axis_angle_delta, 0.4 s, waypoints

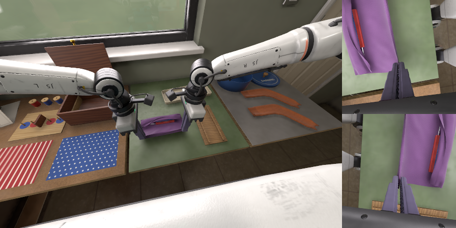R 394 -118 65, -6 11 -99, 100 0 -6, 6. L 385 68 68, -6 -11 -99, -100 1 5, 2. Base. Head -10 52. Camera 144 -13 501, 61 -11 -79, -17 -98 0

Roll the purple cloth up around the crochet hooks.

right position: 2.5 0.0 2.6; rotation: -0.12 0.97 0.20 2.7; gripper: 0.6
left position: 2.8 0.0 2.7; rotation: 0.12 0.98 -0.16 2.8; gripper: 0.4
base: 0.0 0.0 0.0
head: -1.0 -0.3
